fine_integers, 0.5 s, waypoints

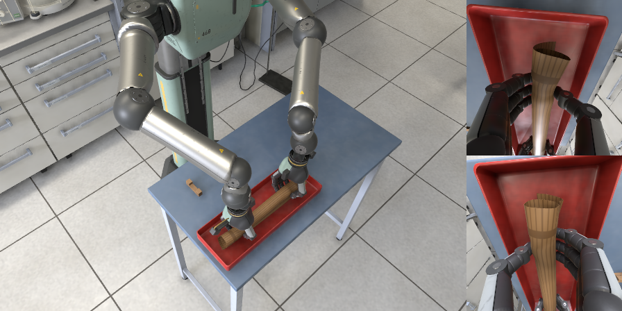R 605 -315 44, -1 10 -99, -100 -2 1, 28, tips 0 -23 144, 23 22 146, 0 22 147, -23 23 147. L 604 -107 47, 0 -11 -99, 100 0 0, 29, tips 0 22 144, 23 -21 146, 0 -24 147, -23 -25 147. Base. Camera 987 -681 1112, -46 40 -80, 65 76 0
60518,-31517,4355,-21909,21561,1198,2761,0,-2301,14440,2303,2191,14609,0,2230,14651,-2303,2299,14662,60350,-10706,4678,21615,21689,-1099,2857,0,2193,14442,2303,-2116,14608,0,-2434,14676,-2303,-2519,14698,0,0,0

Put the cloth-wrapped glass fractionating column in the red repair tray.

59150,-31487,2442,-21868,21564,1170,1280,0,-1038,14029,2303,1629,14457,0,1539,14409,-2303,1460,14406,58907,-10619,2724,21609,21685,-1120,1349,0,1003,14061,2303,-1553,14445,0,-1649,14467,-2303,-1736,14464,-1,3,-1
